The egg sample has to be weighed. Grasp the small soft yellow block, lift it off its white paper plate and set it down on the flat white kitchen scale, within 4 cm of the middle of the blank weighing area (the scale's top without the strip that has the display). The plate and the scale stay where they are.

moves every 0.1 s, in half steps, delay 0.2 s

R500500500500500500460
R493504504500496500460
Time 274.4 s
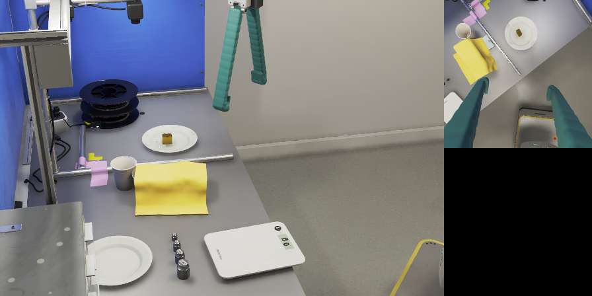C531 R517694648500600500553500585190e644587631

R482510511500490500460
R458520521500484500500
R436528533500478500460
R421536541500474500460
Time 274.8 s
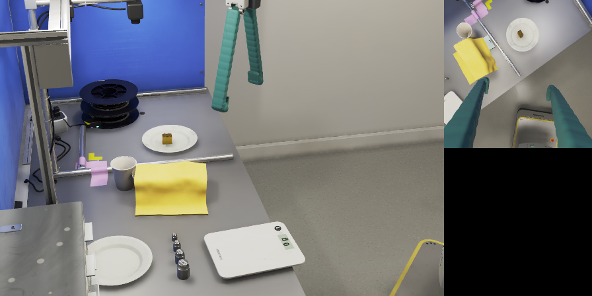C531 R514696650500600500549500587185e643588631

R411542545500472500460
R407544547501472501460
R405546548501472501460
R407544547502472504460
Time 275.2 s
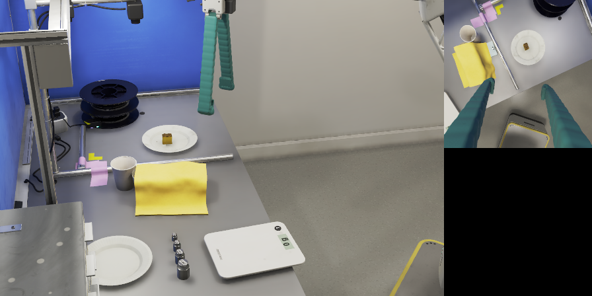C531 R497704659501600499531500595150e625598636

R407548547500472503460
R412552544500472503460
R415564544502472504460
R425568539502472504466
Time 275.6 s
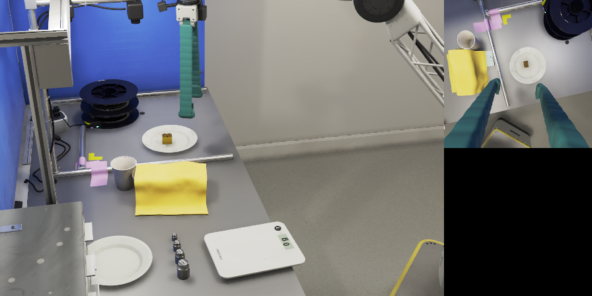C531 R477713669501600499510501599114e604615643

R437574532503472503500
R457566523501476501500
R475546512500482503500
R489526506502488504500
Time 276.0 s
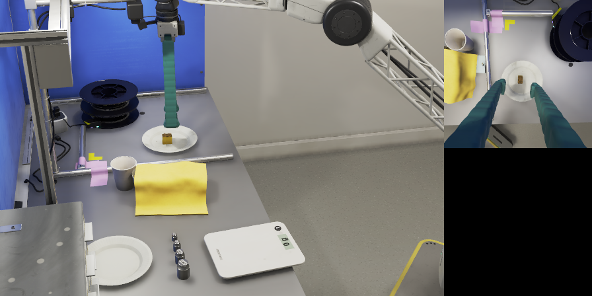C531 R463729676501600500490500599078e588634649

hold
hold
R500500500
hold
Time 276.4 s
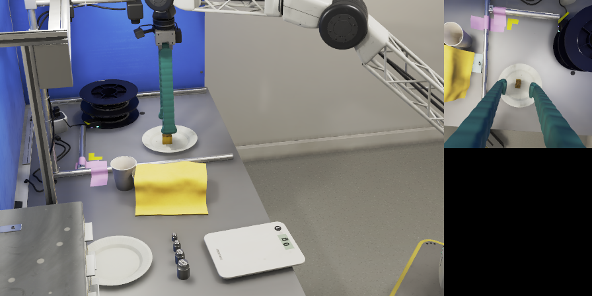C531 R460733677500600500482500598076e586636650

hold
R500500500500500500466
R500508500500502500500
R500518500
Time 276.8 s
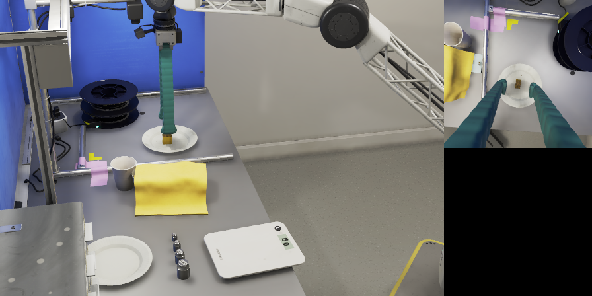C531 R460733677500600500482500598076e586636649

R499534501
R499544501
R499546501
R500536500500500500465
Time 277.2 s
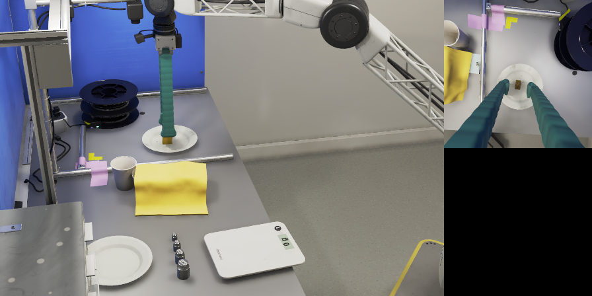C531 R460740677500600500483500599051e586636650

R500528500
R500520500
hold
R501502501
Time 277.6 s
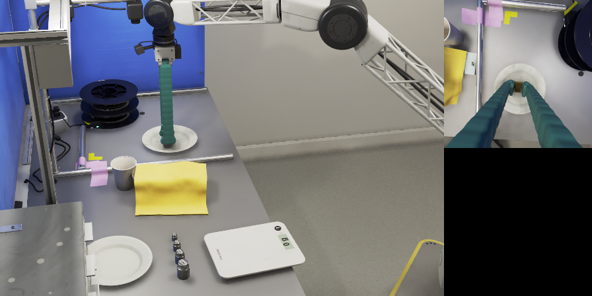C531 R460746677500600500483500599022e585637650

hold
hold
hold
R500494500
R500484500
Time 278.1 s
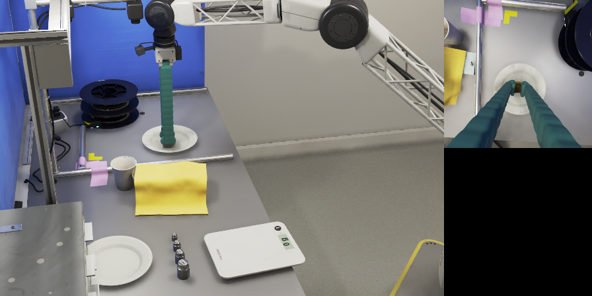C531 R460747677500600500483500599016e586637650

R501468499
R501454496
R503444494
R504446490
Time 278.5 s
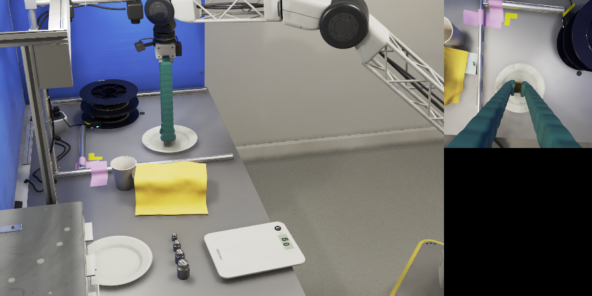C531 R460742677500600500483500599016e586636650

R504460490
R504476493
R503488497
hold
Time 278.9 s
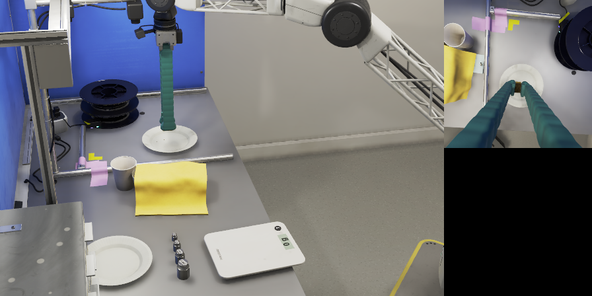C531 R461732675500600500483500599016e587635648

hold
hold
hold
R507490493
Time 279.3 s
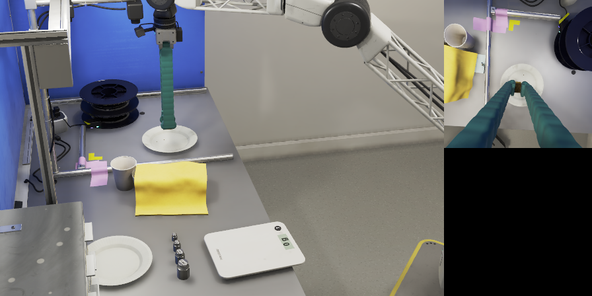C531 R461731675500600500483500599016e587635648

R516476482
R530458465
R544448448
R553452429
R557462416
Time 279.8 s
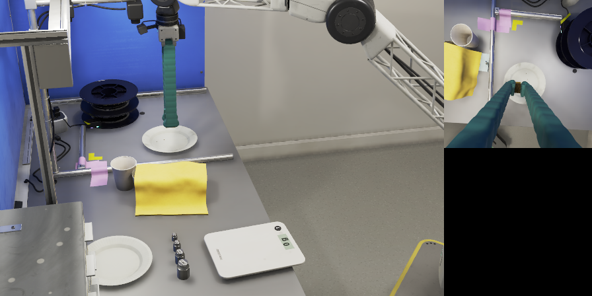C531 R464727671500600500483500599016e590630646

R558476409
R558486406
R555494403
R552496401
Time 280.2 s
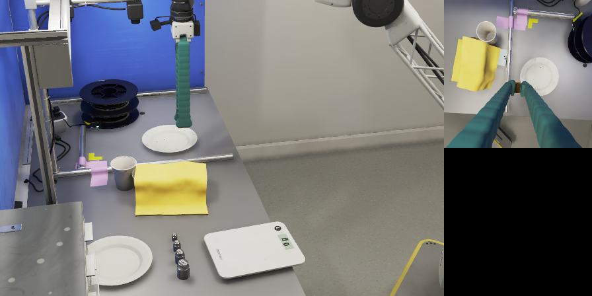C531 R477719652499600501483499599016e607611633

R550496399
R546498401
R545500399
R543498398
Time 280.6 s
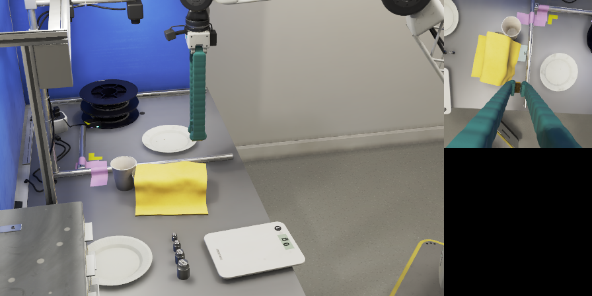C531 R487718633499600501483498599016e616604625

R543498398
R542498397
R542500397
R539500397
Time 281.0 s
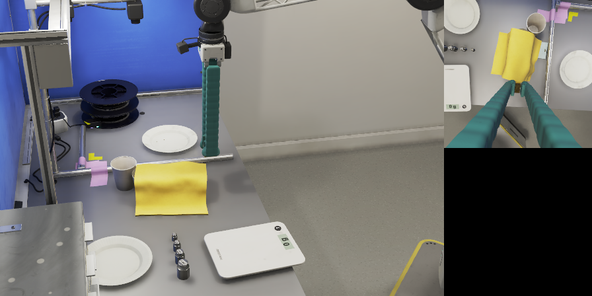C531 R497718612499600502483498599016e625598616

R539498397
R537500395
R536498394
R535498396
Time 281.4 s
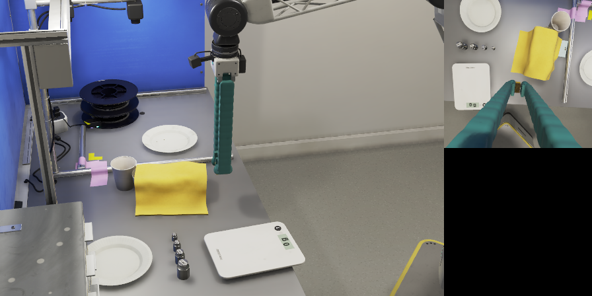C531 R506719587500600502483498599016e633593604

R535502396
R535506396
R532520398
R531538406
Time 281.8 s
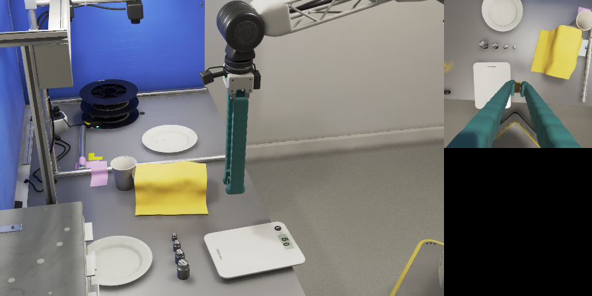C531 R514719564500600502483498599016e637592595

R524564424
R518580443
R510580466
R505566486
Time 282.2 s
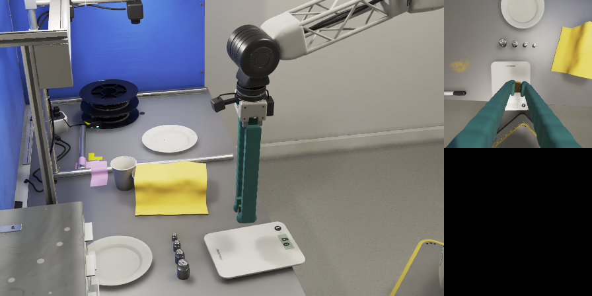C531 R519727547500600502483498599016e637593589

R503546497
R501528499
R500512500
hold
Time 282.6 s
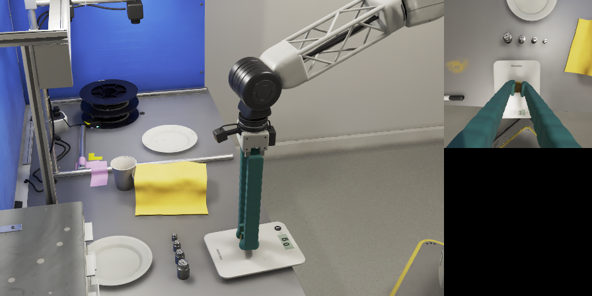C531 R521742542500600501483499599016e634596586

hold
hold
R500500500500500500519
hold
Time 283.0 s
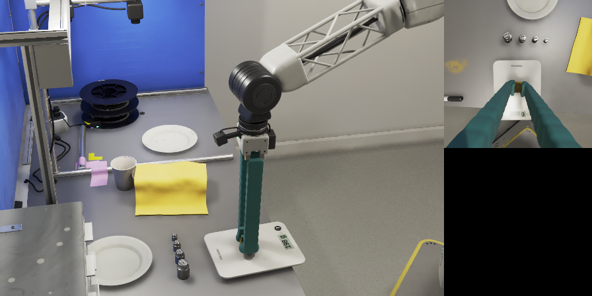C531 R520743542500600500483500599016e634596586

hold
hold
hold
hold
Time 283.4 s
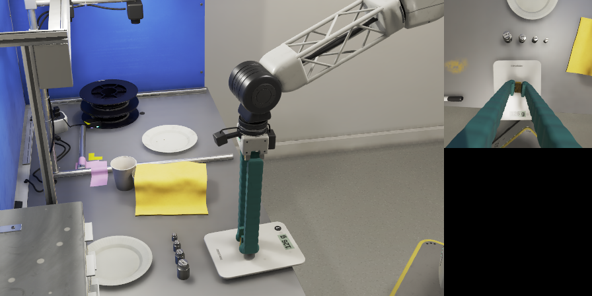C531 R520743542500600500483500599023e634596586

R501494501500500500540
R501486501
R500470500
R500450500
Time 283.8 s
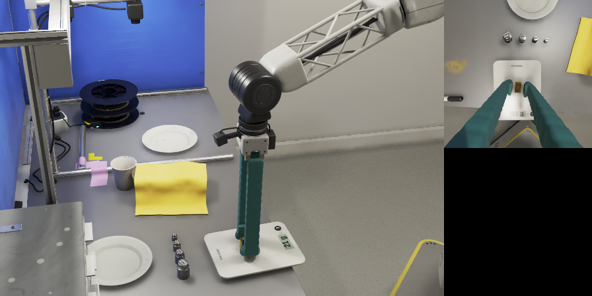C531 R521743542500600500483500599040e634596586

R500430500
R500416500
R501412501
R501418501
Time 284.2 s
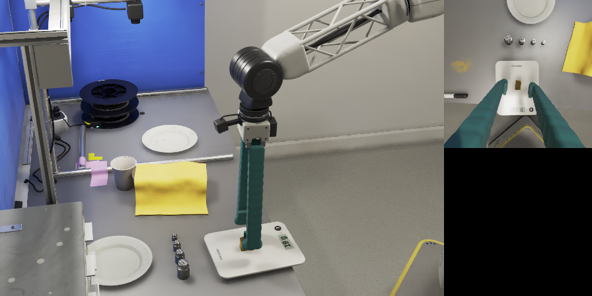C531 R520730542500600500483500599075e638593587

R500436500
R500458500
R500478500
hold
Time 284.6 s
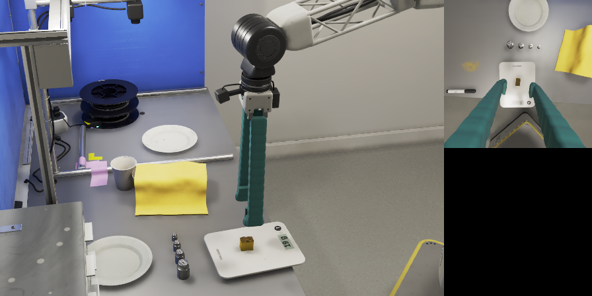C531 R520715542500600500483500599075e640592588

hold
R500500500
hold
hold
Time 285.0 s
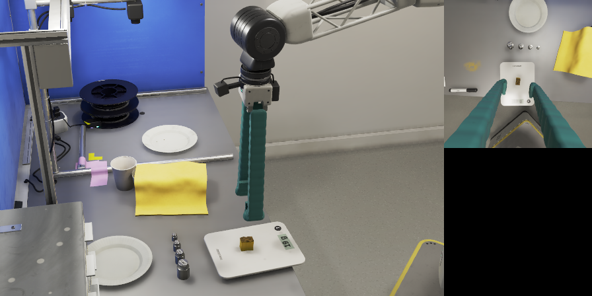C531 R521713542500600500483500599075e640592588

hold
hold
hold
hold
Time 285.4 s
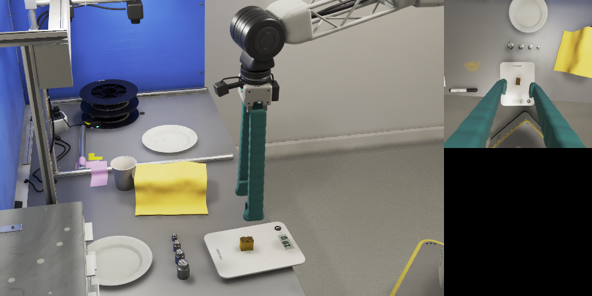C531 R520713542500600500483500599075e640592588

hold
hold
hold
hold
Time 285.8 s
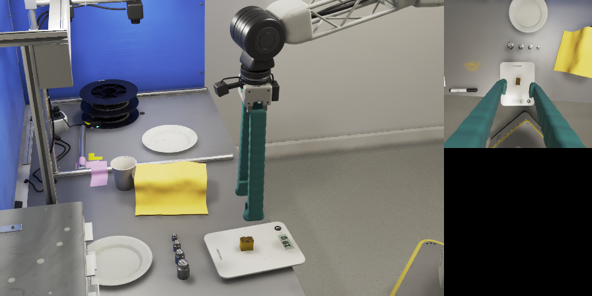C531 R520713542500600500483500599075e639592588

done
